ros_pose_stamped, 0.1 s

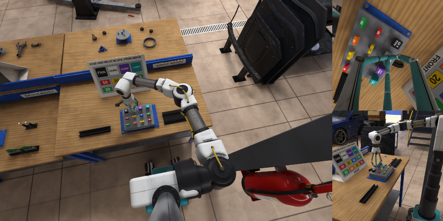R 557 147 86, 0 1 -100, 100 2 0, 1, tips 0 -7 198, 6 4 198, -6 3 197. Base. Camera 35 -14 1136, 40 -7 -91, -18 -98 0
pose: {position: {x: 0.5567, y: 0.1474, z: 0.0863}, orientation: {x: -0.700, y: -0.714, z: -0.003, w: 0.002}}
gripper: {position: 0.0006}
thumb: {thumb_x: 0.0000, thumb_y: -0.0070, thumb_z: 0.1979}
index: {index_x: 0.0056, index_y: 0.0035, index_z: 0.1977}
middle: {middle_x: -0.0057, middle_y: 0.0032, middle_z: 0.1975}
base: {forward: 0.0000, left: 0.0000, turn_left: 0.000}

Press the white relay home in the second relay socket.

pose: {position: {x: 0.5137, y: 0.1464, z: 0.0991}, orientation: {x: -0.701, y: -0.713, z: -0.003, w: 0.002}}
gripper: {position: 0.0000}
thumb: {thumb_x: 0.0000, thumb_y: -0.0038, thumb_z: 0.1970}
index: {index_x: 0.0008, index_y: 0.0003, index_z: 0.1959}
middle: {middle_x: -0.0012, middle_y: 0.0006, middle_z: 0.1956}
